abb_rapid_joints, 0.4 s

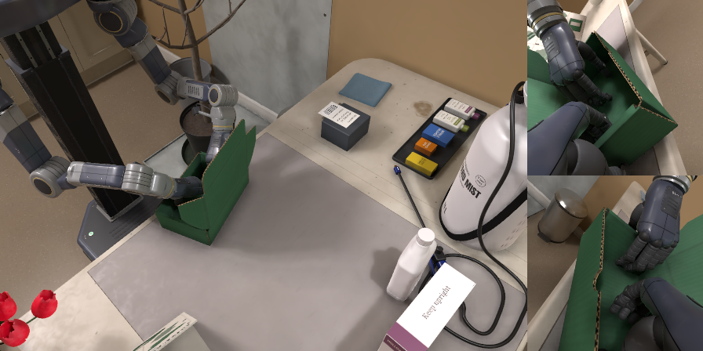R joints -8 34 -18 69 39 -74 -64, 520 46 768, 17 0 -99, 9 100 2, 47, tips 15 16 124, 21 78 126, 4 78 125, -13 78 121, -27 80 109. L joints 41 22 -38 90 45 -83 -74, 495 186 775, 23 7 -97, -32 95 0, 23, tips 15 -28 125, 21 -66 125, 4 -66 125, -13 -65 122, -28 -68 110. Torso joints 535. Base. Camera 1181 -283 1719, -47 44 -76, 73 68 -6
T_ROB_R: MoveAbsJ [-7.7,33.5,-18.5,69.3,39.1,-74.5,-63.6], vmax, fine, tool0;
T_ROB_R: g_MoveTo 46.8;
T_ROB_R: Set_thumb [15.5,15.9,123.6];
T_ROB_R: Set_index [20.8,77.8,125.8];
T_ROB_R: Set_middle [3.8,77.6,125.1];
T_ROB_R: Set_ring [-12.5,78.0,121.5];
T_ROB_R: Set_little [-27.5,80.0,109.0];
T_ROB_L: MoveAbsJ [41.1,21.6,-37.7,90.3,45.2,-83.1,-74.2], vmax, fine, tool0;
T_ROB_L: g_MoveTo 22.6;
T_ROB_L: Set_thumb [14.7,-28.5,124.7];
T_ROB_L: Set_index [20.7,-66.4,125.4];
T_ROB_L: Set_middle [3.7,-65.7,125.2];
T_ROB_L: Set_ring [-12.8,-65.3,121.9];
T_ROB_L: Set_little [-27.8,-67.6,109.5];
Set_torso [535.2];
Set_base [0.0,0.0,0.0];

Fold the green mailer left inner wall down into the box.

T_ROB_R: MoveAbsJ [-8.2,33.5,-19.1,67.5,37.7,-74.1,-63.5], vmax, fine, tool0;
T_ROB_R: g_MoveTo 49.8;
T_ROB_R: Set_thumb [14.4,15.4,124.1];
T_ROB_R: Set_index [22.0,82.7,125.9];
T_ROB_R: Set_ring [-12.6,77.9,121.5];
T_ROB_R: Set_little [-27.5,79.8,109.0];
T_ROB_L: MoveAbsJ [41.0,21.8,-37.7,89.9,45.0,-83.2,-74.1], vmax, fine, tool0;
T_ROB_L: g_MoveTo 0.0;
T_ROB_L: Set_thumb [18.9,-64.9,108.2];
T_ROB_L: Set_index [19.7,-46.3,118.4];
T_ROB_L: Set_middle [4.6,-54.6,121.2];
T_ROB_L: Set_ring [-12.0,-56.6,119.5];
T_ROB_L: Set_little [-27.8,-62.6,109.5];
Set_torso [534.2];
Set_base [0.0,0.1,0.0];
